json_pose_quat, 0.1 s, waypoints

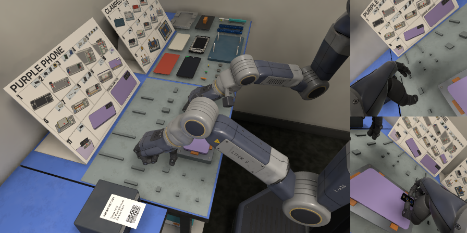R 470 -58 24, 4 0 -100, 100 5 4, 7, tips 18 31 107, 18 62 108, 6 44 66, -10 42 59, -21 40 53. L 529 162 59, -1 0 -100, -100 0 1, 62, tips 15 -9 125, 23 -85 125, 6 -86 126, -10 -40 66, -22 -39 60. Base. Camera 346 537 636, 23 -67 -71, -95 -30 -3
{"right": {"position": [0.470, -0.058, 0.024], "rotation": [0.012, 0.689, 0.724, 0.014], "gripper": 0.007, "thumb": [0.018, 0.031, 0.107], "index": [0.018, 0.062, 0.108], "middle": [0.006, 0.044, 0.066], "ring": [-0.010, 0.042, 0.059], "little": [-0.021, 0.040, 0.053]}, "left": {"position": [0.529, 0.162, 0.059], "rotation": [0.002, 0.708, -0.707, -0.004], "gripper": 0.062, "thumb": [0.015, -0.009, 0.125], "index": [0.023, -0.085, 0.125], "middle": [0.006, -0.086, 0.126], "ring": [-0.010, -0.040, 0.066], "little": [-0.022, -0.039, 0.060]}, "base": [0.000, 0.000, 0.000]}

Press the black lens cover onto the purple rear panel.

{"right": {"rotation": [0.012, 0.692, 0.722, 0.013], "gripper": 0.010, "thumb": [0.018, 0.028, 0.107], "index": [0.018, 0.064, 0.108], "middle": [0.006, 0.044, 0.067], "ring": [-0.010, 0.041, 0.060], "little": [-0.021, 0.040, 0.054]}, "left": {"position": [0.530, 0.162, 0.058], "rotation": [0.001, 0.708, -0.706, -0.003], "index": [0.023, -0.086, 0.125], "little": [-0.021, -0.039, 0.060]}, "base": [0.000, 0.000, -0.001]}
